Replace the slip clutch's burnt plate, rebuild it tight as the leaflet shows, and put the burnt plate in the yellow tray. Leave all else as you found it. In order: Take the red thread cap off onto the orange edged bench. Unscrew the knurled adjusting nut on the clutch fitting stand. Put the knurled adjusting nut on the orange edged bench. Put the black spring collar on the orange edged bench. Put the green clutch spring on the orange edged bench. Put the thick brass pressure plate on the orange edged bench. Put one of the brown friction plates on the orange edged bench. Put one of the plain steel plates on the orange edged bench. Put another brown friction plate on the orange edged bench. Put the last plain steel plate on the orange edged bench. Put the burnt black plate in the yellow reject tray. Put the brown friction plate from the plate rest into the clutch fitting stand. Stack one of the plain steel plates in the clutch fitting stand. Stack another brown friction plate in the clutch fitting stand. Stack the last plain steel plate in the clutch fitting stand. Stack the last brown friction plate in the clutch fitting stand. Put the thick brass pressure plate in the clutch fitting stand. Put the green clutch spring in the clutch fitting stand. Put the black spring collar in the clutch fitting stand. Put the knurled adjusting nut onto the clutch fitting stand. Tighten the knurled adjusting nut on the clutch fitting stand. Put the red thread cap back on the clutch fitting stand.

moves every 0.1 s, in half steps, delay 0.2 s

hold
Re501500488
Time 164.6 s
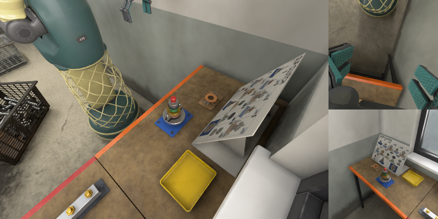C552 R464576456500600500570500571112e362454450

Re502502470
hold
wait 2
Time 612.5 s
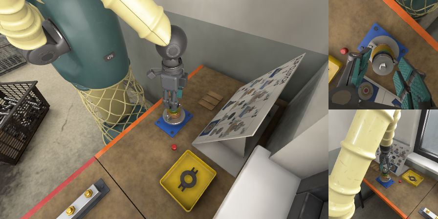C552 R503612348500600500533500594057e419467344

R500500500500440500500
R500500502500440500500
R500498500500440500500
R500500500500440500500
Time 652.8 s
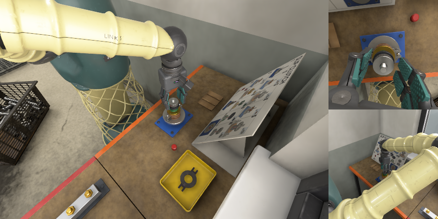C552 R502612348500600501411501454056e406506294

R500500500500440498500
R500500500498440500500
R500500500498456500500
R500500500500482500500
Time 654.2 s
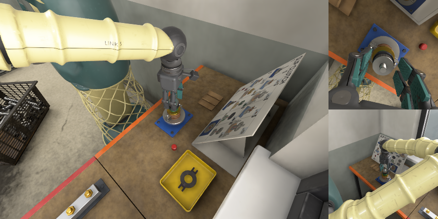C552 R502612348501600500459500409056e405512290

R500500500500500500490
R500498500500500500490
R500498500500500500490
hold
hold
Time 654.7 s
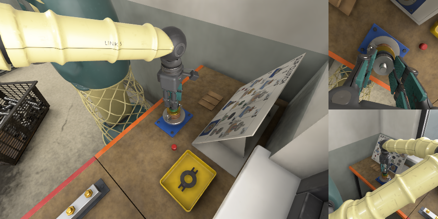C552 R502612348501600500459501409037e405512290

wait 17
R500500500500502500500
R500500500500514500500
R500500500500526500500
R502500502500530500500
R502500502500530500500
R500500502500532500500
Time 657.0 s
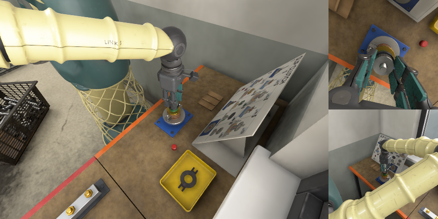C552 R502612348501600500450501414037e405510291

R500498500500530500500
R500498500500530500500
R500498500500530502500
R500498500500530500500
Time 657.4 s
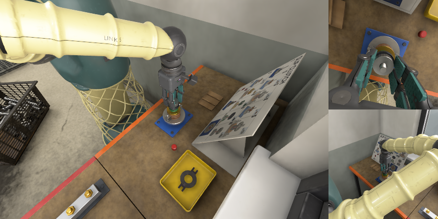C552 R502612348501600500431501427037e406507293

R500498502500530500500
R500498502500530500500
R500498502500530500500
R500498502500530500500
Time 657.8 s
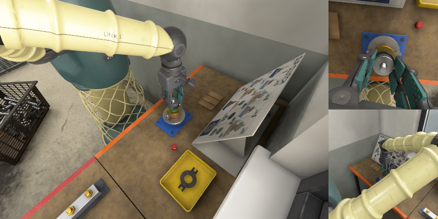C552 R502612348501600500415501448037e407502296

R500498502500530500500
R500498502500530500500
R500498500500530500500
R500498500500530500500
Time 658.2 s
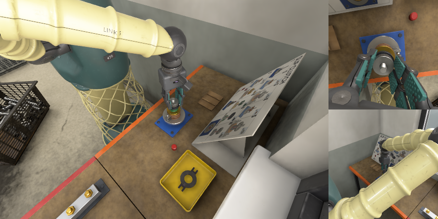C552 R502612348501600500406501466037e407500298

R500498500500528500500
R500498500500516500500
hold
hold
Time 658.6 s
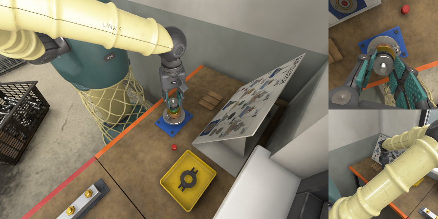C552 R502612348501600500401501488037e408496301

R500498502502508500500
R500498502502532500500
R500500502500554500500
R500500502500564500500
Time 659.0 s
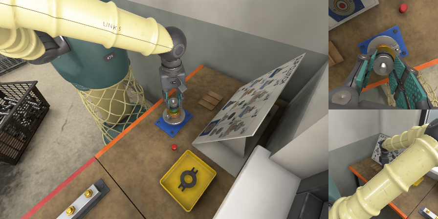C552 R502612348501600501400501496037e408494303

R500500502500568502500
R500500502500568502500
R500500502502566502500
R500500502502566502500
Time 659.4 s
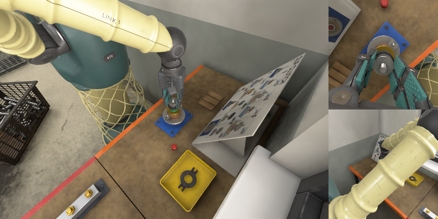C552 R502612348501600501407501538037e409488309

R500500502502566502500
R500500502502566502500
R500500502502566502500
R500500502502566502500
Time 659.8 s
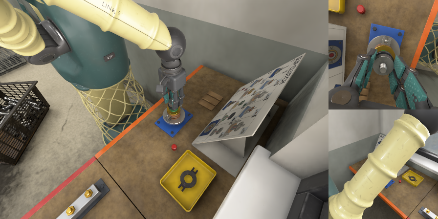C552 R502612348501600501443500582037e412478322

R500500502502566502500
R500500502502566502500
R500500502502566502500
R500498502502560502500
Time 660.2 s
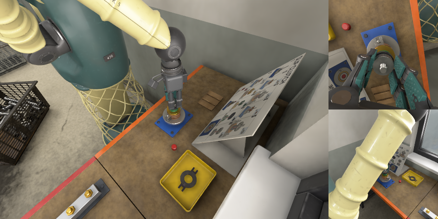C552 R502612348502600501490500600037e416471334

R500498502500534502500
R500498502500510500500
hold
hold
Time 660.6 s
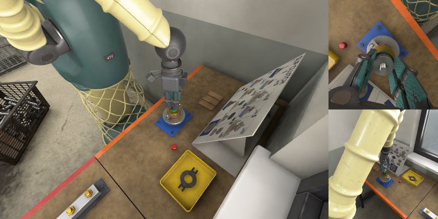C552 R502612348501600501525499597037e418468341

R500500502500500500520
hold
hold
hold
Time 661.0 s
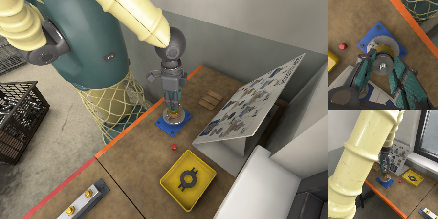C552 R502613348501600500525499597040e418468341

hold
hold
hold
hold
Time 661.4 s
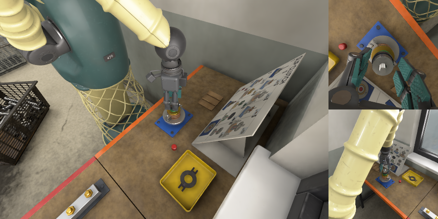C552 R502612348501600501525499597057e418468341

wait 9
R500498500500494500500
R500498500500472500500
R500500500500450500500
R500502498500440500500
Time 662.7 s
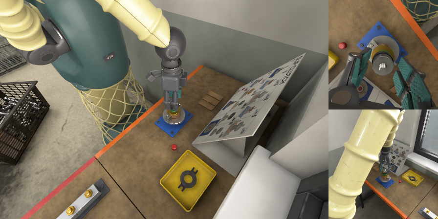C552 R502612348501600501516499599057e417469339

R500502498500440500500
R500500500498440500500
R500500502498440500500
R500498500500440500500
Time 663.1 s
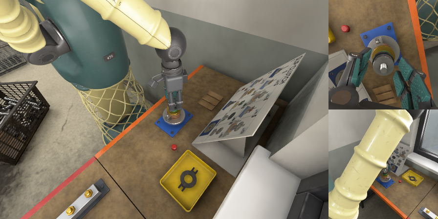C552 R502613348501600501476499597057e415473331

R500500500500440500500
R500500500500440498500
R500500502500440500500
R500500502500440500500
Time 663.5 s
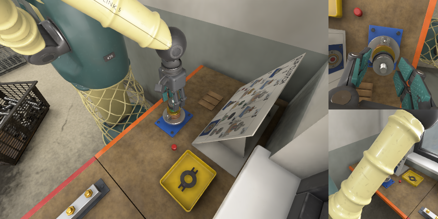C552 R502612348501600501430500572057e412480320

R500500500500442500500
R500500500500442500500
R500500500500440500500
R500500500500440500500
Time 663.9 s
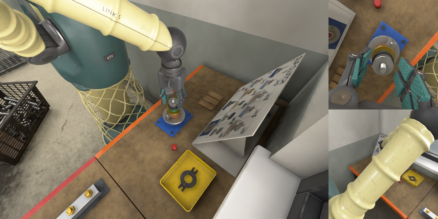C552 R502612348501600501408500539057e410484314

R500500502500440500500
R500500502498440498500
R502500502498440498500
R500500500500440500500
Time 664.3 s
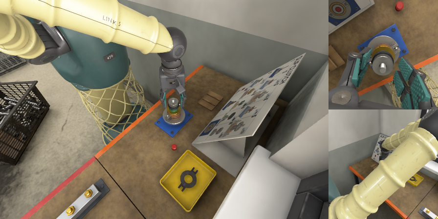C552 R502612348500600501400500493057e409491307

R500500500500440500500
R500502500500442500500
R502500502500440500500
R500500500500440500500
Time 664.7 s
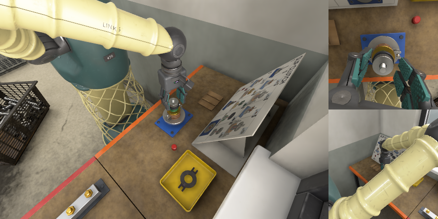C552 R502612348501600501414501449057e407496302

R500500500500440500500
R500500500498440500500
R500500502498440500500
R500500502500446500500
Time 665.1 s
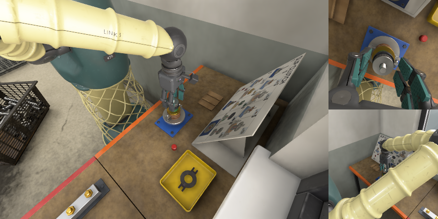C552 R502612348500600500451501413057e407503296

R500500500500468500500
hold
hold
hold
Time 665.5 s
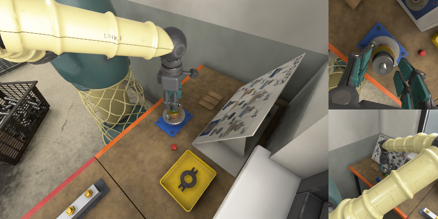C552 R502612348501600500475500403057e406505294

hold
hold
hold
R500500502500500500460
R500500502500500500460
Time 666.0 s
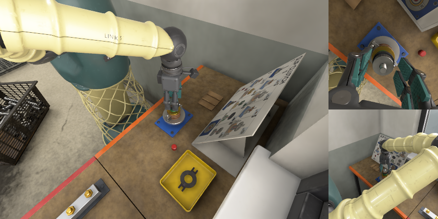C552 R502612348501600500475500403057e406505294

R500500500500500500460
R500500500500500500460
hold
hold
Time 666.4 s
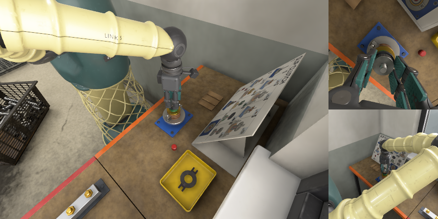C552 R502612348500600500475500403037e406505295

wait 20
R500500502500508500500
R500500502500536500500
R500500502500564500500
R500500502502576500500
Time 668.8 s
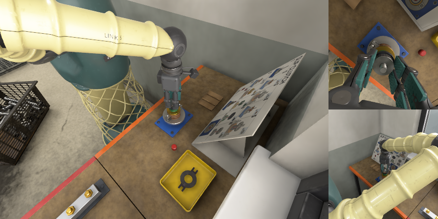C552 R502612348500600500472500404037e406505295

R500500502502578500500
R500500500502578500500
R500500500502580500500
R500500500502580500500
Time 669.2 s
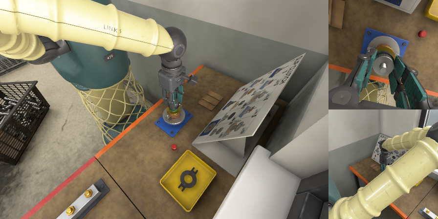C552 R502613348500600500423500437037e408495303

R502500502500578500500
R502500502500578500500
R502500502500578500500
R500500500500576500500
